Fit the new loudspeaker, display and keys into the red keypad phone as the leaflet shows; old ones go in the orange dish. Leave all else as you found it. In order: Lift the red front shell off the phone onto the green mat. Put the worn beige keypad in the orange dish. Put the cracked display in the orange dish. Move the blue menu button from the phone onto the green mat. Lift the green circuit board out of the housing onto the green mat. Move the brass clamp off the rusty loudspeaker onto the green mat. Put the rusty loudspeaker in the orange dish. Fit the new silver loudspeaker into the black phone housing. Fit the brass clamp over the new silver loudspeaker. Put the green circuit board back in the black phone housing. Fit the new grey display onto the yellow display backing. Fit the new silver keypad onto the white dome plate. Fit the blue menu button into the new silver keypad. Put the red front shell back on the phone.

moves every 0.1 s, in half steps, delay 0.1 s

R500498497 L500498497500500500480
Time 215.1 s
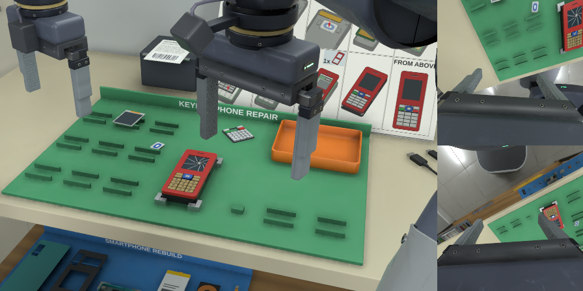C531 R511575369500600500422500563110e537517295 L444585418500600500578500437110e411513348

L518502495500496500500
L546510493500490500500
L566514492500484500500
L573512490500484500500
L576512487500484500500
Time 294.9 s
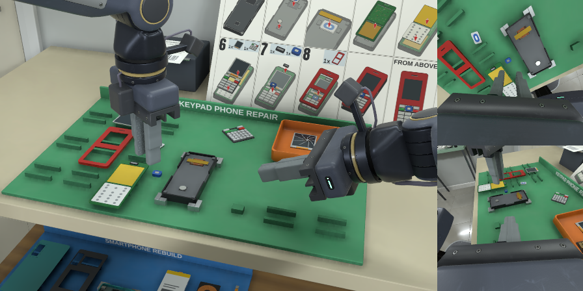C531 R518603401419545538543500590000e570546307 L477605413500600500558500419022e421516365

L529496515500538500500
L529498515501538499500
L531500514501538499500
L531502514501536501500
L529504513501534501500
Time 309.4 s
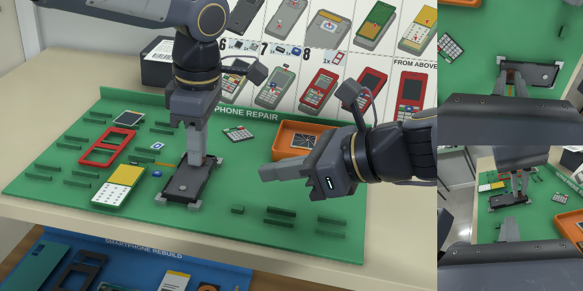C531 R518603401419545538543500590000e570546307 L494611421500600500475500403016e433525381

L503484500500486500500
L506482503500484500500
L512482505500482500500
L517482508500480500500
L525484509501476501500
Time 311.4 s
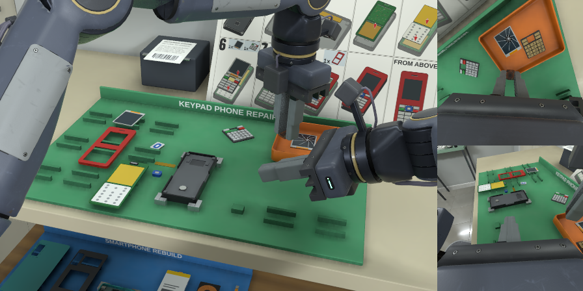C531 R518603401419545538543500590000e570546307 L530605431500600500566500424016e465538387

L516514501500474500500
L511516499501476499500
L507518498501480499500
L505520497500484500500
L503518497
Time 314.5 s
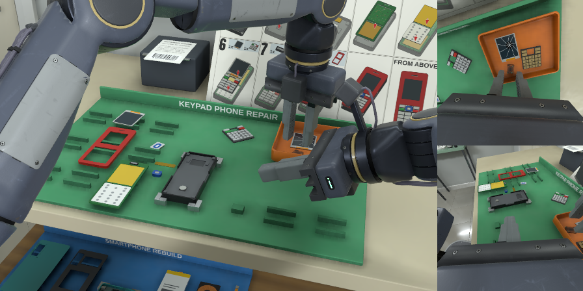C531 R518603401419545538543500590000e570546307 L534607431500600500582500443024e470541387

L482490500
L470490500
L458490502
L445490504
L432490504500498500500
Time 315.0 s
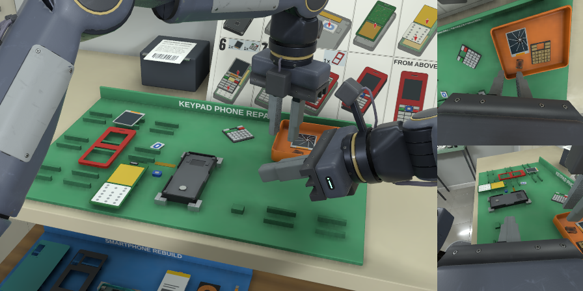C531 R518603401419545538543500590000e570546307 L527605432500600500582500443024e465537386

L422488506
L414490509500498500500e433474497
L408496509
L407500508500498500500
L405502507
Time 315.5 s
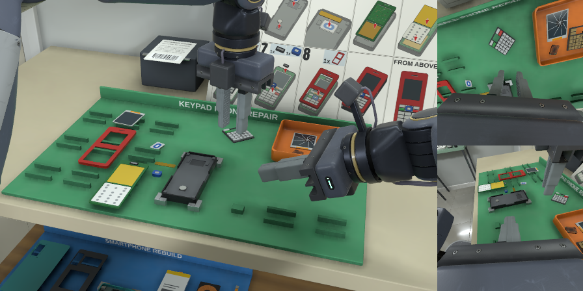C531 R518603401419545538543500590000e570546307 L506604434500600500583500444024e449529385

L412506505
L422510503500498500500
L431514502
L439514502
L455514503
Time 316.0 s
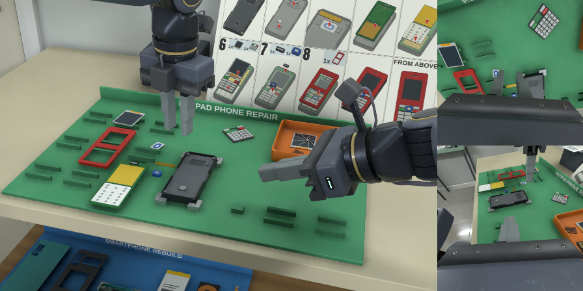C531 R518603401419545538543500590000e570546307 L485607436501600500584500446024e435524380

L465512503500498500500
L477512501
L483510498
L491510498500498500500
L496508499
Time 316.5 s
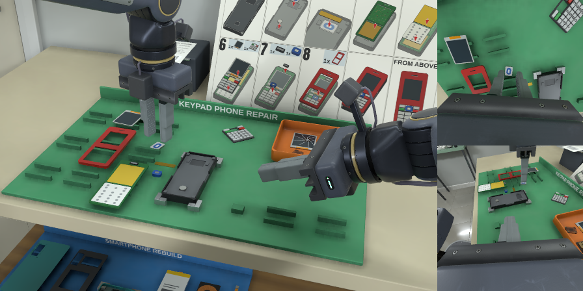C531 R518603401419545538543500590000e570546307 L477610436501600500584500446024e431524379

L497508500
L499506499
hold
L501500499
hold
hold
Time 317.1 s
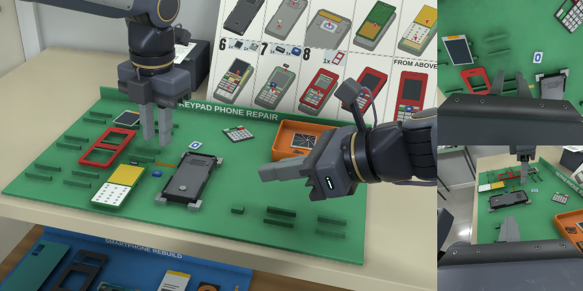C531 R518603401419545538543500590000e570546307 L477612437501600500585500447024e431524380

L506496500
L514494499501498501500
L530494500
L538494499
L544498502
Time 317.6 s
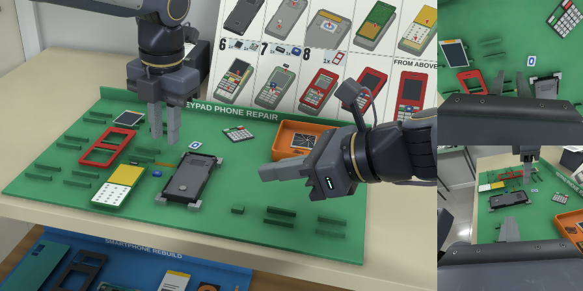C531 R518603401419545538543500590000e570546307 L481612437500600501585500448024e433525381

L547500504500498500500
L541504502
L532506497
L520508496
L511508499500500500500
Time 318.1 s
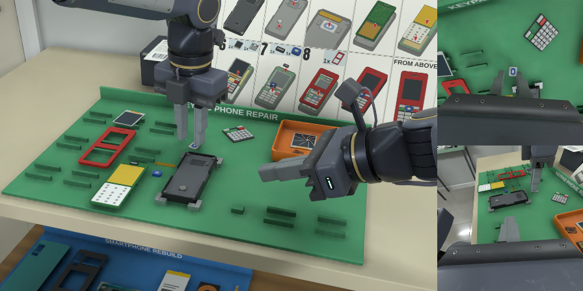C531 R518603401419545538543500590000e570546307 L492613438500600500586500449024e440528384

L503504500
hold
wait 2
L501500499500498500500
L501502499
L503504497499498499500
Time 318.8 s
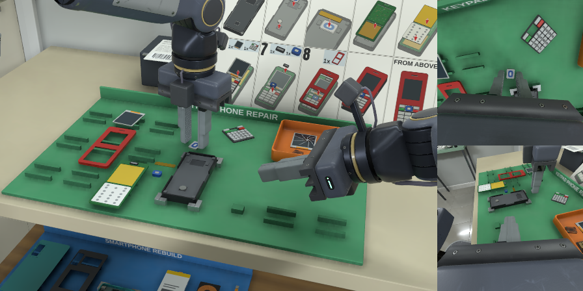C531 R518603401419545538543500590000e570546307 L493614438500600500586500449024e441528385

L503504497499498499500
L501502499
hold
hold
L497498497
L497498497503498500500
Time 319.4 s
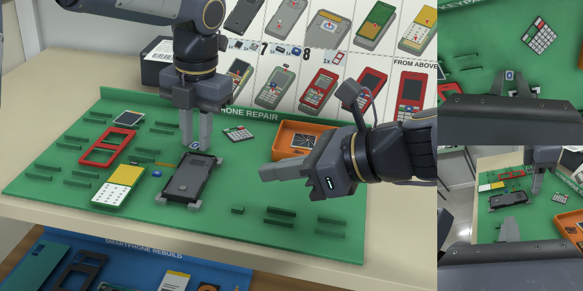C531 R518603401419545538543500590000e570546307 L493615438500600499587500450024e441529385

hold
hold
hold
L499500499500502500500
L499502499
hold
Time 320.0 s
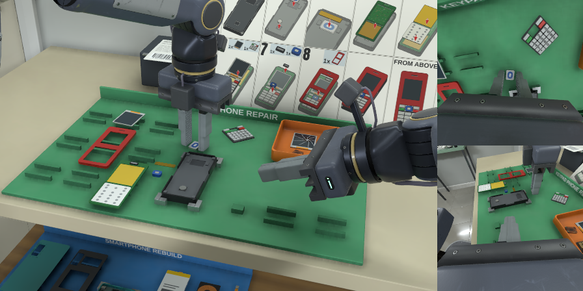C531 R518603401419545538543500590000e570546307 L493615438500600500587500450024e441528385

hold
hold
L501498499497500500500
L501496499
hold
hold
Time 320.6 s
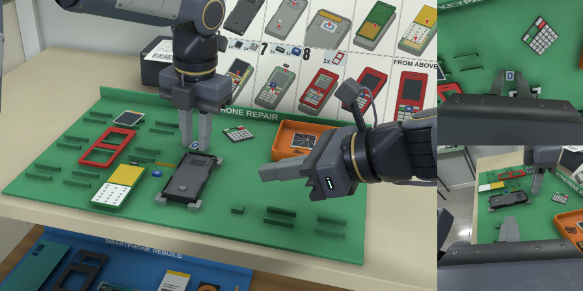C531 R518603401419545538543500590000e570546307 L493615438500600499587499450024e442529386

hold
hold
L498498496503500500500
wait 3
L499498499500500500496
hold
hold
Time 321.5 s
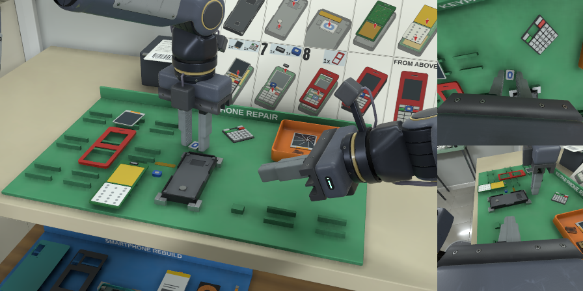C531 R518603401419545538543500590000e570546307 L493615438500600500587500450024e441528385

hold
L501498499500500500496
hold
L500498497500500500496
hold
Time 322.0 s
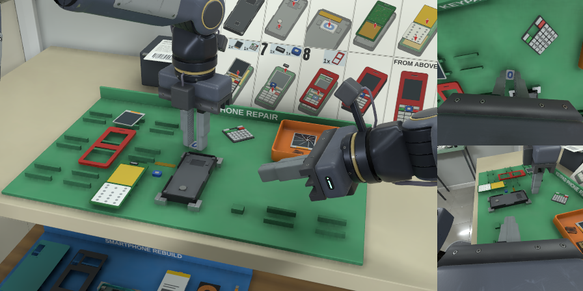C531 R518603401419545538543500590000e570546307 L493615438500600500587500450016e441529385

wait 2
L499494499
L500490497500502500500
L500484494500508500500
L500482494500514500500
L498482493500520500500
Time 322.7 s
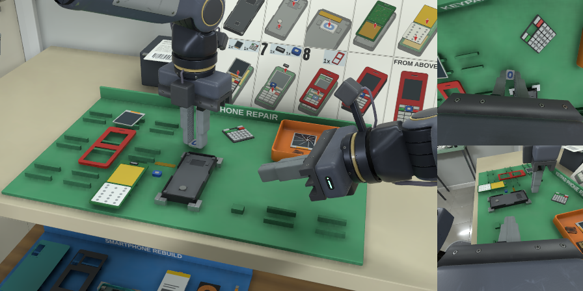C531 R518603401419545538543500590000e570546307 L493613438500600500586500448016e441528385

L500482492500524500500
L501482490500530500500
L501486487500532500500
L500488482500534500500
L502488480500534500500
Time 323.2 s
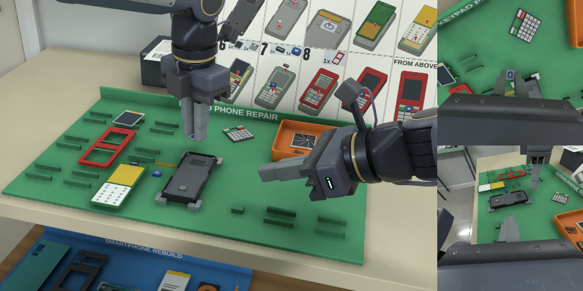C531 R518603401419545538543500590000e570546307 L493609436500600500571500430016e439527383

L502488477500536500500
L501490474500536500500
L501494474500538500500
L501496474500538500500
L500498476500538500500
